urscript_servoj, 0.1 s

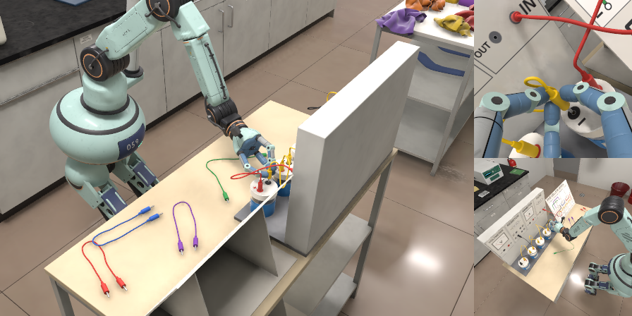R joints 2 31 116 30 -56 146, 625 -126 138, 86 -45 -24, -37 -24 -89, 10, tips 0 -12 144, 14 9 145, -9 4 143. Torso joints 205. Base. Camera 1028 -1092 984, -37 70 -61, 88 48 2
servoj([0.0322, 0.5485, 2.0188, 0.5281, -0.9776, 2.5459])
rq_move(237)
set_thumb([0.000, -0.012, 0.144])
set_index([0.014, 0.009, 0.145])
set_middle([-0.009, 0.004, 0.143])
set_torso([0.205])
set_base([0.000, 0.000, 0.0000])

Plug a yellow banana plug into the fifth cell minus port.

servoj([0.0325, 0.5536, 2.0185, 0.5257, -0.9816, 2.5488])
rq_move(255)
set_thumb([0.000, -0.007, 0.141])
set_index([0.004, 0.001, 0.139])
set_middle([-0.002, 0.002, 0.140])
